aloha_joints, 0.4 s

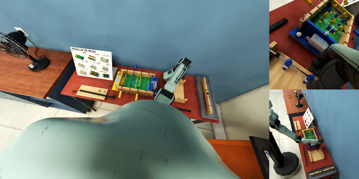R joints 15 41 58 16 -106 -111, 667 -134 73, 5 -34 -94, -15 93 -34, 23, tips 19 35 149, 31 77 150, 8 77 150, -13 48 79. Torso joints 704. Base. Head 20 62. Camera 91 22 845, 44 16 -88, 34 -94 0
[0.267, 0.707, 1.021, 0.281, -1.851, -1.938, 0.20, 0.019, 0.035, 0.149, 0.031, 0.077, 0.150, 0.008, 0.077, 0.150, -0.013, 0.048, 0.079, 0.704, 0.000, 0.000, 0.000, 0.350, 1.083]

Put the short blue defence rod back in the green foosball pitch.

[0.273, 0.709, 0.981, 0.278, -1.813, -1.955, 0.20, 0.020, 0.035, 0.149, 0.031, 0.078, 0.150, 0.008, 0.077, 0.150, -0.013, 0.049, 0.079, 0.704, 0.000, 0.000, 0.000, 0.350, 1.083]
